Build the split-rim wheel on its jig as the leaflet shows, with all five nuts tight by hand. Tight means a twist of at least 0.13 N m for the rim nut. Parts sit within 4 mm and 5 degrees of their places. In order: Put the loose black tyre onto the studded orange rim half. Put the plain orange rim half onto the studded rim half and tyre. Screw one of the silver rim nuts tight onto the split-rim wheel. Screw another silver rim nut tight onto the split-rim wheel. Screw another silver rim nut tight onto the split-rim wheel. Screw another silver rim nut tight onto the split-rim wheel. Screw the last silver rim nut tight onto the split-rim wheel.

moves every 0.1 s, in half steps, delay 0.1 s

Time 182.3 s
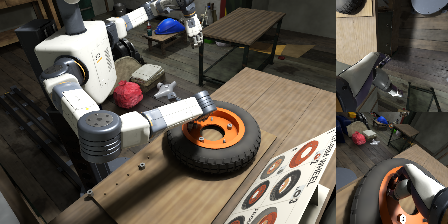C538 R513653423476596511533497594010t516529624i515565625m506543574r490540566l478539559e454593347 L524618560514568572483430570096t515512623i521395624m504394625r487393621l472396603e467593600

R554502480
R542500501
R512502515500498500500t499499500i499494499
R486500518500496498500
R479496512500494498500i500499500e500492500
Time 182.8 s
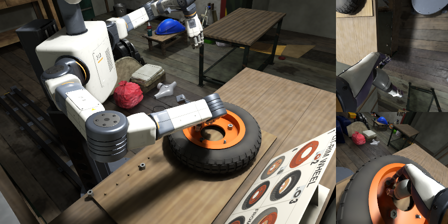C538 R519654423475596511532497595010t515529624i515565625m506543574r490540566l478539559e458594350 L525618560514568572483430570096t515512623i521395624m504394625r487393621l472396603e467593600

R485496506500492500500
R494500503
hold
hold
hold
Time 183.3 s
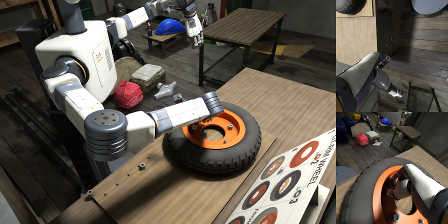C538 R517654424475596510528497596010t515529624i515564625m506543574r490540566l478539559e458593350 L525618560514568572483430570096t515512623i521395624m504394625r487393621l472396603e467593600

hold
hold
hold
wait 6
R502498500t500505500i500496500
R504498500
